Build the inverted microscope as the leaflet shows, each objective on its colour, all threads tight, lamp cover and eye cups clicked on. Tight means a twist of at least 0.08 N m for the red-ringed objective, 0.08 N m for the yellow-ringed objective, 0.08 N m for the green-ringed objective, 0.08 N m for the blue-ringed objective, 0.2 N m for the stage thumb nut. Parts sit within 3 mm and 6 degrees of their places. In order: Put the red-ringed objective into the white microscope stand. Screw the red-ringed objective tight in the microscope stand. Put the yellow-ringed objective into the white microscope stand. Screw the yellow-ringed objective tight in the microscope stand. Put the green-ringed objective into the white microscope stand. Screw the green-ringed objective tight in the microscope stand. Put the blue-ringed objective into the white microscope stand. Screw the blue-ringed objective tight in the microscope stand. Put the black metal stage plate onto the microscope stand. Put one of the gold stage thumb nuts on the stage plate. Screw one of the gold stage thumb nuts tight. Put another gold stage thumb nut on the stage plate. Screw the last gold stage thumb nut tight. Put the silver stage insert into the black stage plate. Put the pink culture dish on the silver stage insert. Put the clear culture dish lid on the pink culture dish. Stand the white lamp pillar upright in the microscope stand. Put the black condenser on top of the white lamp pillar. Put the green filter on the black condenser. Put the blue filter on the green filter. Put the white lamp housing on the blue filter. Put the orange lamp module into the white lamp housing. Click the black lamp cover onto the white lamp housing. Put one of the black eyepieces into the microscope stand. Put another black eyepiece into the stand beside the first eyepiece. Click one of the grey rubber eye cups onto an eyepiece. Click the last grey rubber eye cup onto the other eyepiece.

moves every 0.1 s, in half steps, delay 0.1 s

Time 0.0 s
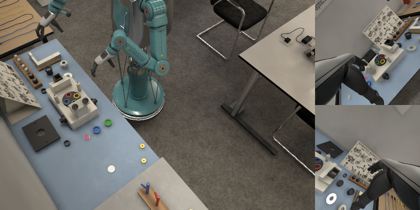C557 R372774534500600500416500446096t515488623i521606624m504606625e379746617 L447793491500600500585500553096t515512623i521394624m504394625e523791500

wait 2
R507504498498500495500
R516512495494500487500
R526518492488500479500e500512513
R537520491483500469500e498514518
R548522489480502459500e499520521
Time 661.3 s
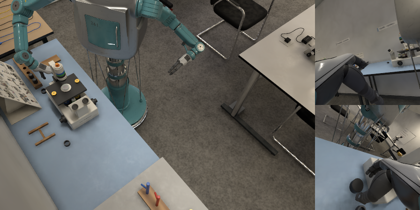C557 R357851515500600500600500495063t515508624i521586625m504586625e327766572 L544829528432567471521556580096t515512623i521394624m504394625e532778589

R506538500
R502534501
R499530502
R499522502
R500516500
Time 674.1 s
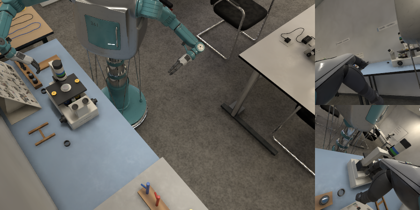C557 R339816502500600500599500488062t515508625i521586625m504585625e320751570 L544829528432567471521556580096t515512623i521394624m504394625e532778590

R459588547500492500500
R460582543499492502500
R461574540499492502500
R466562531
R475548523502496501500
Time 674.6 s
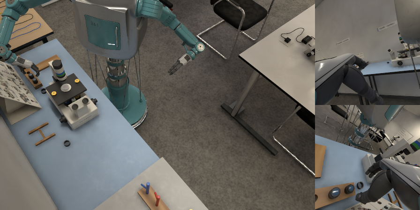C557 R329837513500600500600500494062t515508625i521586625m504585625e322758571 L544829528432567471521556580096t515512623i521394624m504394625e532778590

R485528512
hold
hold
hold
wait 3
R506518500t500504500i500495500m500495500
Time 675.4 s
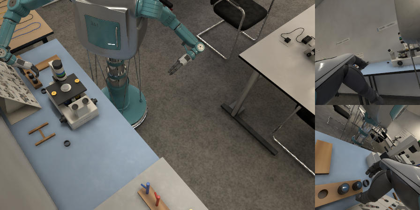C557 R327840515500600500600500495062t515508625i521586625m504585625e323759570 L544829528432567471521556580096t515512623i521394624m504394625e532778590

R513536498
R513544498t500504500i500495500m500495500
R508540496t500504500i500495500m500496500
R503536497t500504500m500497500
R501534498t500504500
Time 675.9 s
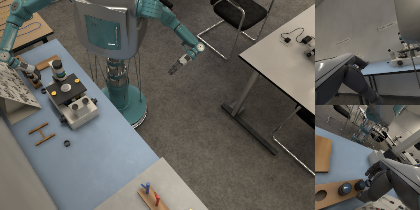C557 R329849514500600501600500495051t515513625i521579625m504579625e326766567 L544829528432567471521556580096t515512623i521394624m504394625e532778590

R500528500497500501500i500498500e506508487
R500520500t501510498i500493499m500496499e503504491
R498510499t500502500i500498500m500499500
R500504500t500499500i500502500
hold
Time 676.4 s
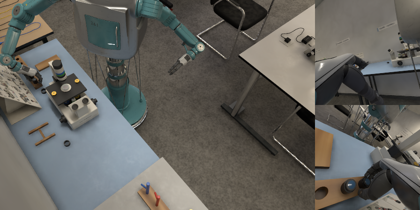C557 R329855514500600500600500495039t516521624i521573625m504576625e328767565 L544829528432567471521556580096t515512623i521394624m504394625e532778589

Rm500501500
hold
Rt500505500i500495500m500495500
R501500503i500495500m500495500
Rt500505500m500495500
R501500503t500504500i500495500m500495500
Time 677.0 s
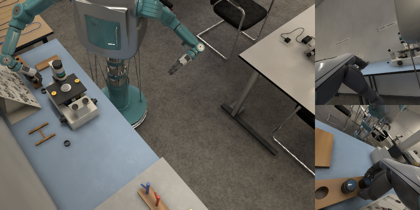C557 R329855515499600500600501495037t515520624i521573625m504573625e328767565 L544829528432567471521556580096t515512623i521394624m504394625e532778589

Rt500504500m500495500
Rt500504500i500496500m500495500
Rt500504500i500496500m500495500
Rt500504500i500496500m500495500
Rt500505500i500496500m499500500
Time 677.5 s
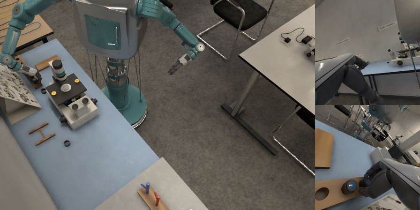C557 R329855515500600499600500495025t515525625i521566625m504566626e328767565 L544829528432567471521556580096t515512623i521394624m504394625e532778589

Rt500499500i500495500m500501500
Rt500504499i500498499m500498499
Rt501511497i500494498m500495498
Rt501513497
Rt501510498i500496499m500496499
Rt500511497i499495498
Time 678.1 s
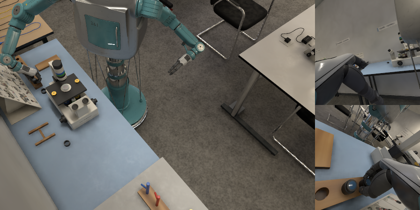C557 R329855515500600500600500495023t516527624i521565625m504565625e328767565 L544829528432567471521556580096t515512623i521394624m504394625e532778589

Rt501513497i499493498m501495499
hold
R500490500
R500474500m500494498
R500464500
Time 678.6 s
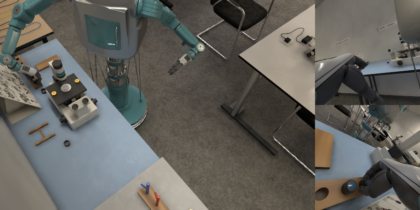C557 R330853515500600499600500495023t516527624i521565625m504566626e327766567 L544829528432567471521556580096t515512623i521394624m504394625e532778589

R500460500502502501500
R504454489501506503500t500514496i500492498
R512446470501510504500t500516495i500491497m501493497
R525438451502514507500t501518495i499489497m501492497
R537428435503520510500
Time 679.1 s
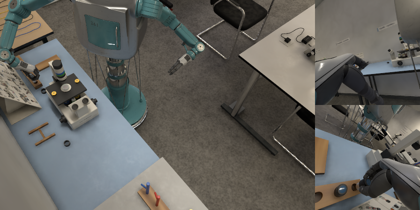C557 R331841511497600501599503490022t515528624i522564625m504565625e323759569 L544829528432567471521556580096t515512623i521394624m504394625e532778589

R548426428504524512500i499490497
R552430427504526512500
R557432426504526514500
R559432427504528514500
R563434428504528514500
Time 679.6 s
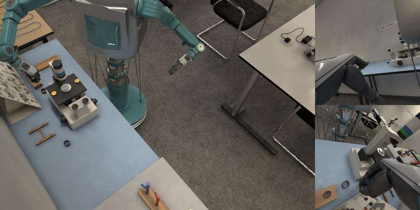C557 R344822492485599506594516469022t515528624i521564625m504565625e323757561 L544829528432567471521556580096t515512623i521394624m504394625e532778589

R568438432504528514500
R573440434504530514500
R575442435503530516500
R580446434503530516500e536494413
R583448436503530516500
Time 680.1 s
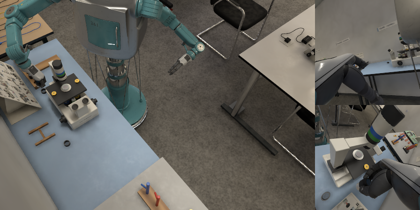C557 R362806474474595515579530447022t515528624i521564625m504565625e330757541 L544829528432567471521556580096t515512623i521394624m504394625e532778589

R588454439504530514500
R593460443504530514500
R597466446503530516500
R598474449503528516500
R601484452504528514500
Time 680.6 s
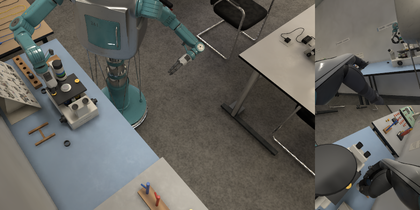C557 R386795459467590527557542429022t515528624i521564625m504565625e349754516 L544829528432567471521556580096t515512623i521394624m504394625e532778589

R604492455504526514500
R604502462504526514500
R603512470502524513500
R603524478502522513500e611484466
R602536486502520511500e609474472
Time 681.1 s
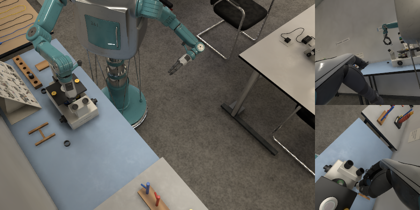C557 R413795449463584539532551420022t515528624i521564625m504565625e378749502 L544829528432568471522556580096t515512623i521394624m504394625e532778589

R587540492499516508500e589472482
R562540498499510504500e562480492
R534530501e533490496
R512514502
R504504501
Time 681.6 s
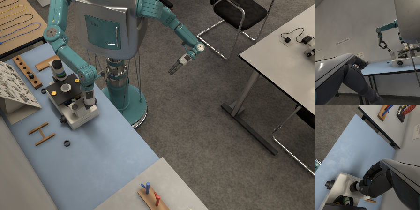C557 R430804448463582544521554418022t515528624i521564625m504565625e393745499 L544829528432567471521556580096t515512623i521394624m504394625e532778590

hold
hold
hold
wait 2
R499502502501500503500
R499506504500498506500
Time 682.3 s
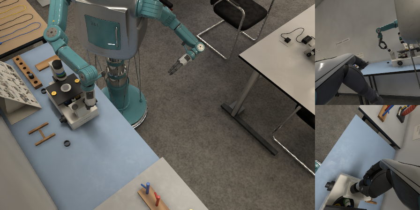C557 R430804448463582544521553418022t515528624i521564625m504565625e393745499 L544829528432567471521556580096t515512623i521394624m504394625e532778589

R501508504500496506500
R499506504
R497506503499500502500
R497506503499500502500
R499506504
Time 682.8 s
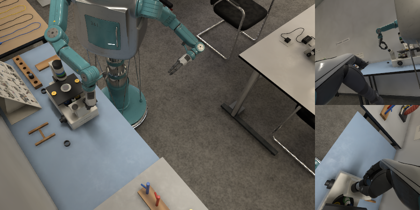C557 R430806449459581543521554418022t515528624i521564625m504565625e393746500 L544829528432567471521556580096t515512623i521394624m504394625e532778589

R496508505
R496508505
R496508505
R496508505
R496508507
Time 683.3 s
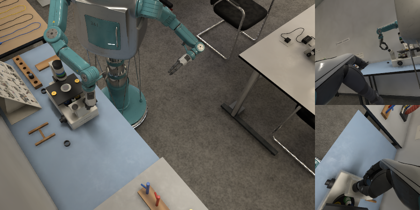C557 R429808450459581543521554418022t515528624i521564625m504565625e392748500 L544829528432567471521556580096t515512623i521394624m504394625e532778589

R494508506
R494510504
R496508505
R496506505
R497504503
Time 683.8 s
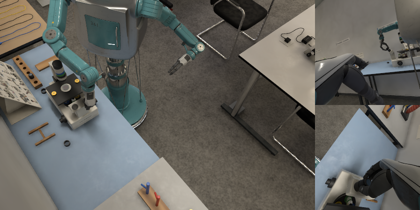C557 R428811451459581543521554418022t516528624i521564625m504565625e390749500 L544829528432567471521556580096t515512623i521394624m504394625e532778589

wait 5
Rt501509498i500495499m500495498
Rt500499500i500499500m500499500
Ri500501500m500501500
Rt500499500i500502500m500502500
R499502502t500498500i500502500m500502500
Rt500497500i500503500m500503500
Rt500492500i499509500m500509500
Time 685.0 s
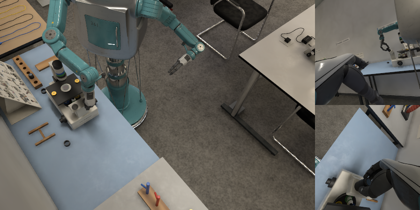C557 R427811452459581543521554418028t516525624i522567625m504569626e390749501 L544829528432567471521556580096t515512623i521394624m504394625e532778589

Rm500507500
Ri500505500
hold
hold
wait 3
R506488494
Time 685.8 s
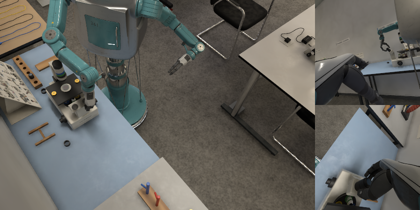C557 R427811452459581543521554418042t516518624i522575625m504575626e390749500 L544829528432567471521556580096t515512623i521394624m504394625e532778589

R513476487
R514468484500498500500i500501500
R506464483501496498500
R477458488498492495500e465474492
R444450496497486490500e419472496
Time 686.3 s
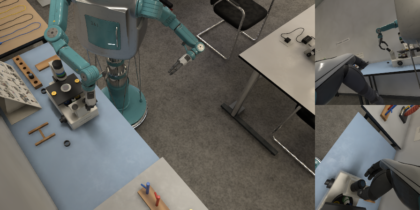C557 R428802448459581541524553419042t516518624i522576625m504575626e390744499 L545830528432567471521556580096t515512623i521394624m504394625e532778590

R418452506498480489500t499500500e390480507
R405456512498476487500e379488520
R394466519499474485500e375496533
R389478523499474485500e378502547
R388494529498472482500e384508560
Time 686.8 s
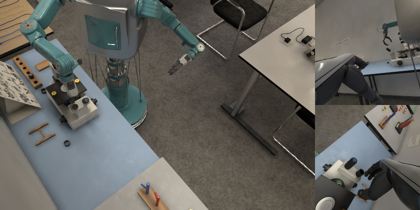C557 R403793451462587530548546425043t515518624i522576625m504575626e359741506 L544829528432567471521556580096t515512623i521394624m504394625e532778590

R393506535498470482500
R398516543498470482500
R405524550499470485500
R408530557497470484500
R411536563498470482500
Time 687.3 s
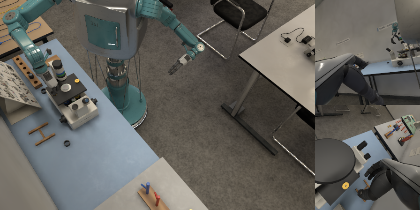C557 R377797463469594517573534441043t515518624i522576625m504575626e334746527 L544829528432567471521556580096t515512623i521394624m504394625e532778589

R412540565498470482500
R416540566498470482500
R422542566498470482500
R426544568498470482500
R425544570497470484500
